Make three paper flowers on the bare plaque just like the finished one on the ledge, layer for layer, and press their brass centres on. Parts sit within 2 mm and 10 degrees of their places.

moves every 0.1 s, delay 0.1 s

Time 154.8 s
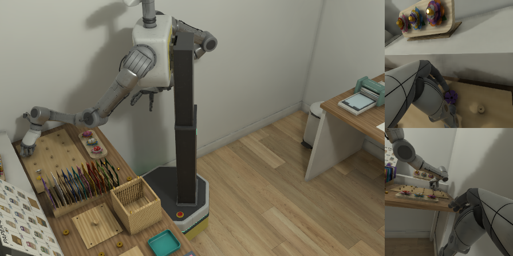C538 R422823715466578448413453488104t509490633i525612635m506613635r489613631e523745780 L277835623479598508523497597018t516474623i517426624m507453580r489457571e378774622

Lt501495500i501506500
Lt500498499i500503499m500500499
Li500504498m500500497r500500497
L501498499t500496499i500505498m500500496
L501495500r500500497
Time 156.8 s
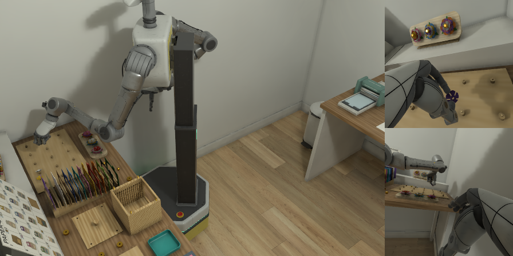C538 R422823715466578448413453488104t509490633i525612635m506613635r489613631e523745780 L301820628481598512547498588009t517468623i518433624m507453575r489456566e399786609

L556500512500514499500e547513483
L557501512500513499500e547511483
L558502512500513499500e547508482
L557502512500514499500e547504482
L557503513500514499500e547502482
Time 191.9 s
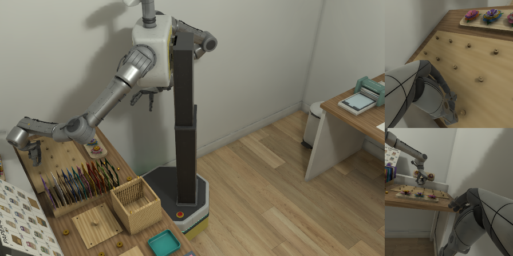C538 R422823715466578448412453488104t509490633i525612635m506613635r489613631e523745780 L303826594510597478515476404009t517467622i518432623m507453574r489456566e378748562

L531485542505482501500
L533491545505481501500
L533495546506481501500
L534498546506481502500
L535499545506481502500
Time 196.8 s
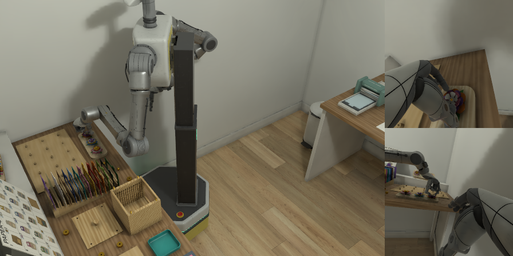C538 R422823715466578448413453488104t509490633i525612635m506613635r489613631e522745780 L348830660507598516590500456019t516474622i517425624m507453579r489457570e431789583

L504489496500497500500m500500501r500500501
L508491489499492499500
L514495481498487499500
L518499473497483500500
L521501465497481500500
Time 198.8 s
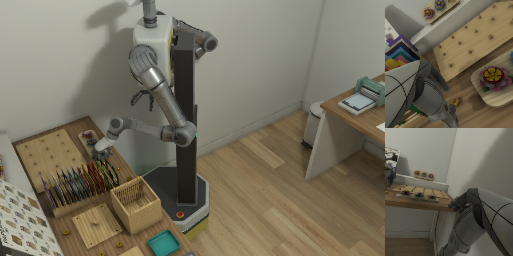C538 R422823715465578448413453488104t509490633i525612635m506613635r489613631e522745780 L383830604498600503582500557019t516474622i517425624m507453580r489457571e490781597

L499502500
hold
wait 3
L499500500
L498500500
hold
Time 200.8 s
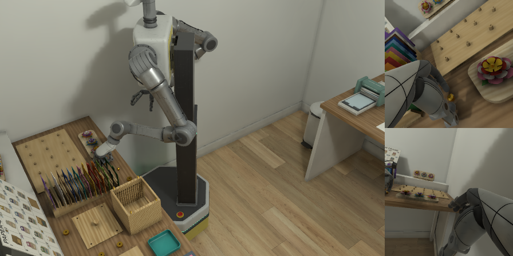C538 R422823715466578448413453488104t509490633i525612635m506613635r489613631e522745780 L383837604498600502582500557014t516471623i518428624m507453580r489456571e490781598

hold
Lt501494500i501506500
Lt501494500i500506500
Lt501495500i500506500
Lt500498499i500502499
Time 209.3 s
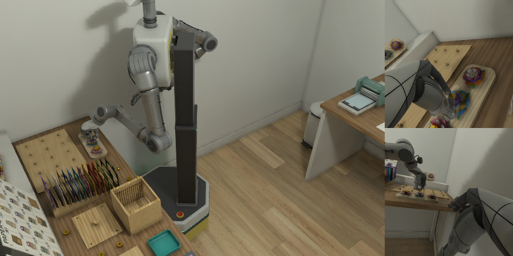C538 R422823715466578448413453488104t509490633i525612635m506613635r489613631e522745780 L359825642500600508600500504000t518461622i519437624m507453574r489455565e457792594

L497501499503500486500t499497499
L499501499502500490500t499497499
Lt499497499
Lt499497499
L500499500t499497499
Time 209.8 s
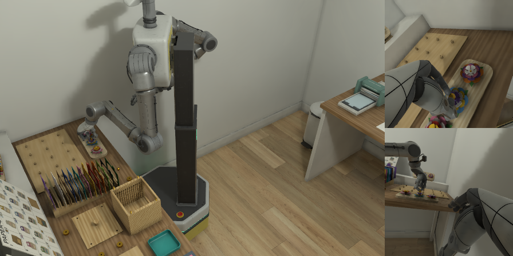C538 R422823715466578448413453488104t509490633i525612635m506613635r489613631e522745780 L359826642520597512598479504000t518461622i519437624m507453574r489455565e447793594

Lt499497499
L500501500t499497499
L501503499t499497499
L501504499t499497499
L500504499t499497499
L500503500t499497499
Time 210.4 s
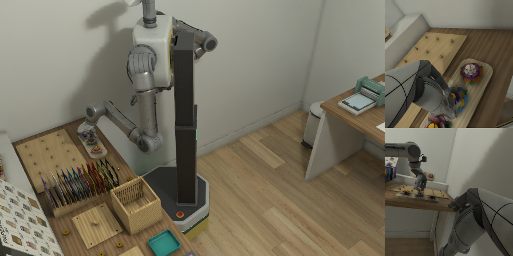C538 R422823715466578448413453488104t509490633i525612635m506613635r489613631e522745780 L359827642520597512598479504000t518461622i519437624m507453574r489455565e448793594

L500502500t499497499
L500501500t499497499
Lt499497499
Lt499497499
Lt499497499
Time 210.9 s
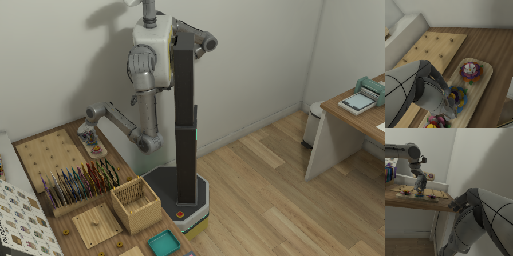C538 R422823715466578448413453488104t509490633i525612635m506613635r489613631e522745780 L359828642520597512598480504000t518461622i519437624m507453574r489455565e448793594

Lt499497499
Lt499499499i500501499
Lt500501500i500501500
Li500499500
Lt500501500
Lt500501500i500498500
Lt500502500i500498500
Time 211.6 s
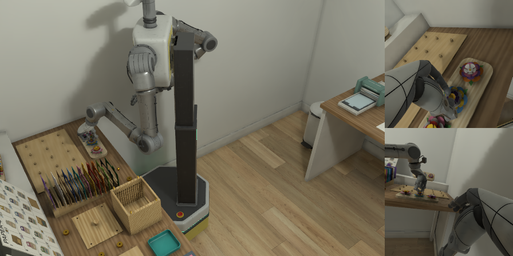C538 R422823715466578448413453488104t509490633i525612635m506613635r489613631e522745780 L359828642520597512598480504001t518462622i519436624m507453574r489455565e448793594

Lt499505500i499495500
Lm500500503r500501503
Lm500500504r500501504
Lm500500505r500501505
Lm500500502
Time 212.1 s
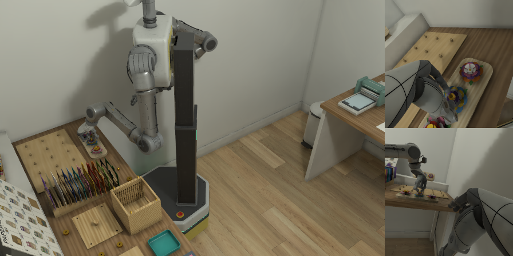C538 R422823715466578448413453488104t509490633i525612635m506613635r489613631e522745780 L359828642520597512598480504009t517467622i518431624m507453577r489456568e448793594

Lm500500502
Lr500500501
L500498500
L501496500
L501495499
L501496499499500503500e502498496
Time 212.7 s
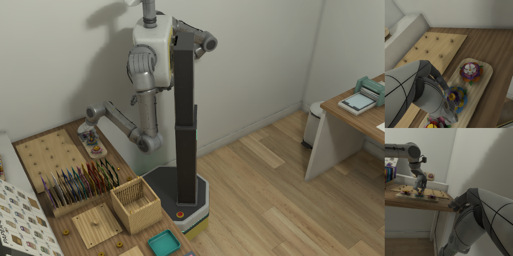C538 R422823715466578448413453488104t509490633i525612635m506613635r489613631e522745780 L359827642520597512598480504009t517467622i518431624m507454580r489456571e448793594

L501496500498500508500
L502497501497500513500
L503498502497500515500
L502498501497500515500
L502498502498501515500
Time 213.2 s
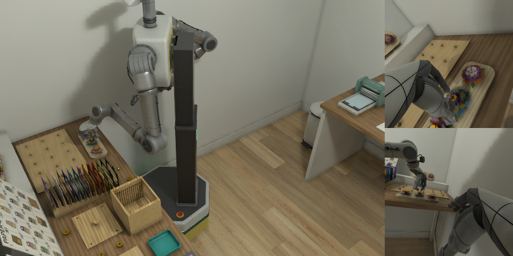C538 R422823715466578448413453488104t509490633i525612635m506613635r489613631e522745780 L359826642505600508600495504009t517467622i518431624m507454580r489456571e454792593

L502498501498501512500
hold
L500500500500500502500
hold
hold
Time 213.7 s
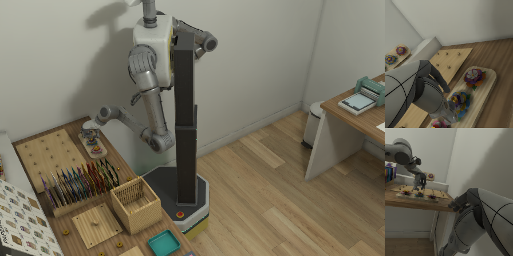C538 R422823715466578448413453488104t509490633i525612635m506613635r489613631e522745780 L359825642489599505599511503009t517467622i518431624m507454580r489456571e462791594

L500504500
L500508501
L499509500
L499507500
L499504500
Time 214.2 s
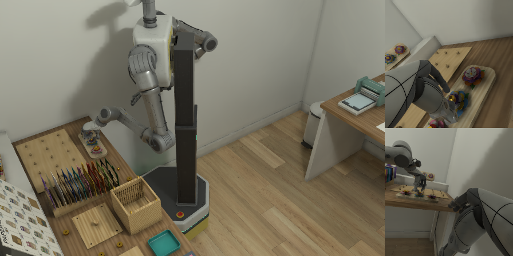C538 R422823715466578448413453488104t509490633i525612635m506613635r489613631e522745780 L359828643489599505599511503009t517467622i518431624m507454580r489456571e463791594

L500502500
L500501500
hold
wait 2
Lt501496500i501504500
Lt501495500i501505500
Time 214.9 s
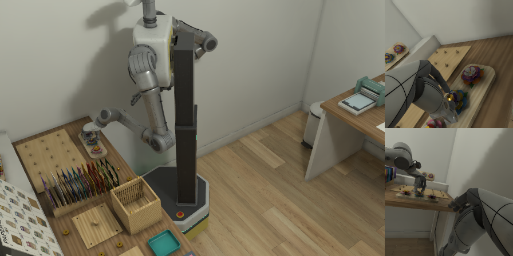C538 R422823715466578448413453488104t509490633i525612635m506613635r489613631e522745780 L359829643489599505599511503009t517467622i518431624m507454580r489456571e463791595

Lt501495500i501505500
Lt501495500i500505500
Lt500499500i500501500
Lt500497499i500503498m500499499r500500499
Lm500500497r500500497
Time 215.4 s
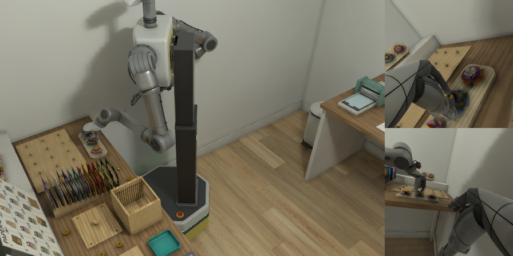C538 R422823715466578448413453488104t509490633i525612635m506613635r489613631e522745780 L359829643489599505599511503002t517462623i519435624m507454580r489456571e463791595

Lt500496499i500504499m500500497
Lm500500497r500500497
Lm500500497r500499497
Lt500497499
Lt500497499
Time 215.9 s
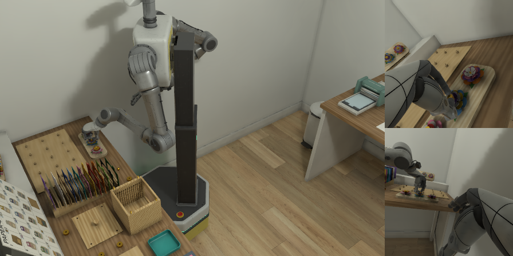C538 R422823715466578448413453488104t509490633i525612635m506613635r489613631e522745780 L359829643489599505599511503000t518461623i519437624m507453575r489456566e463791595

L500502500
L500503500
L500504500
L500504499
hold
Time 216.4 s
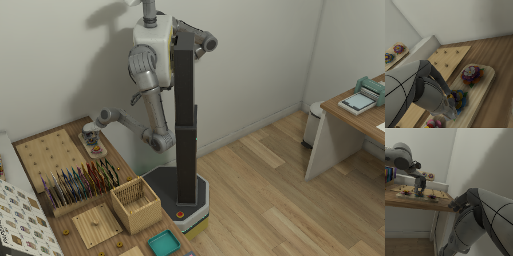C538 R422823715466578448413453488104t509490633i525612635m506613635r489613631e522745780 L359829643489599505599511503000t518462622i519437623m507453574r489455566e463791595

L500504499
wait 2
L500501500
L500499500
L500498500
L500498500
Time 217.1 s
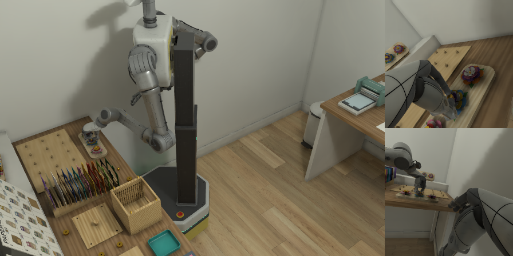C538 R422823715466578448413453488104t509490633i525612635m506613635r489613631e522745780 L359829643489599505599511503000t518461622i519437624m507453574r489455566e463791595

L500498500
hold
Lt500496499i501503499m500499499
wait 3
L500499500
L500498499
hold
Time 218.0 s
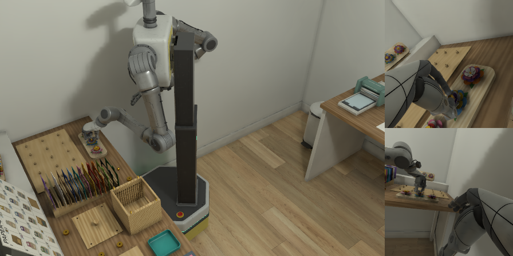C538 R422823715466578448413453488104t509490633i525612635m506613635r489613631e522745780 L359828643489599505599511503000t518461623i519437624m507452573r489455566e463791595

L500498499
hold
hold
hold
Lt499498500i500503499
Lt500499500i500501500
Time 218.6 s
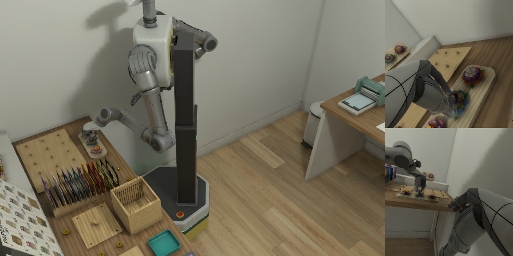C538 R422823715466578448413453488104t509490633i525612635m506613635r489613631e522745780 L359827643489599505599511503000t518458622i519439624m507452573r489455566e463791595

Lt500501500i500499500
hold
Lt500502500
Li500498500
Lt499503500i499497500m500500501r500500501
Lt499507500i499494500m500501504r500501503
Lt498510500i498492500m500501505r500501504
Lr500501504
Lm499500503
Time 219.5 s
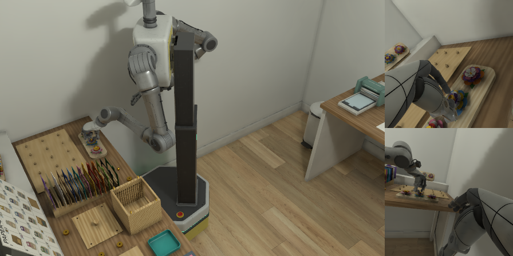C538 R422823715466578448413453488104t509490633i525612635m506613635r489613631e522745780 L359828643489599505599511503007t517466622i518432624m507453577r489456569e463791595

Li500499500
hold
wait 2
L500497500
L500492500
L500487500501496500500
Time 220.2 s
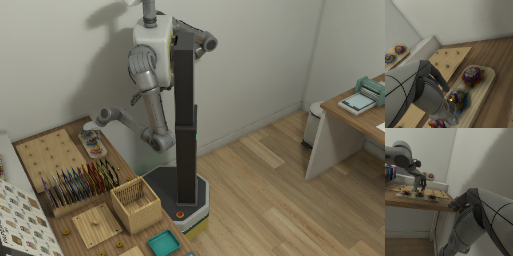C538 R422823715466578448413453488104t509490633i525612635m506613635r489613631e522745780 L359827643489599505599511503014t516470622i518428624m506453580r489457571e463791595

L500486500501490500500e501504516
L500485500501485500500e502505526
L500483500501482500500e496506524
L503482499501480499500e491504514
L508482497502479499500e489503504
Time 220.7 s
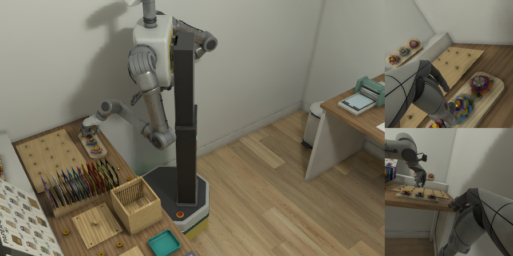C538 R422823715466578448413453488104t509490633i525612635m506613635r489613631e522745780 L359819643488599505596511525014t516471622i518428624m506453580r489457571e463793603

L514485493502479500500e494501499
L521491489501479500500e504500500
L526496488501480499500e509498499
L528498489502480499500e516497505
L528500489501479499500e522496513
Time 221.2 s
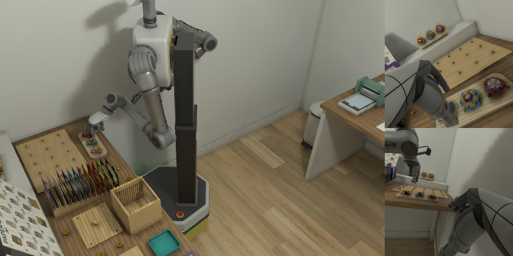C538 R422823715466578448413453488104t509490633i525612635m506613635r489613631e522745780 L369814639486599504581509558014t516471622i518428624m506453580r489457571e463793603

L528500489501479499500e526495520
L527501489501479499500e526495521
L526501488502480499500e525495521
L525502486501479499500e523494520
L524502483501479499500e521493518
